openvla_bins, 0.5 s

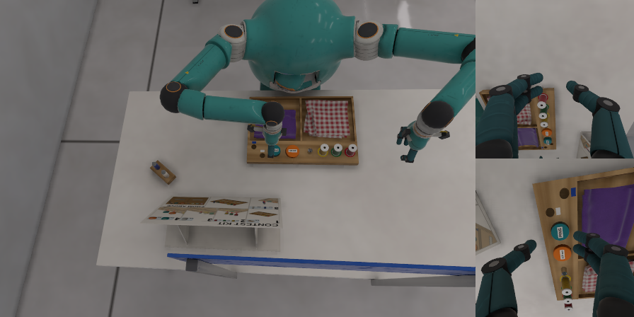R 125 -48 1194, 10 36 93, 13 -93 35, 58, tips 0 -38 145, 12 37 147, -12 37 146. L 542 -30 1078, 9 36 93, -13 93 -35, 36, tips 0 27 146, 12 -26 147, -12 -27 146. Base. Camera 1216, -9 -36 -93

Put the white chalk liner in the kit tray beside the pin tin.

48 134 119 132 137 155 80 128 130 128 128 126 128 128 127 128 128 128 128 128 128 128 74 128 128 128 128 128 128 128 128 128 128 128 128
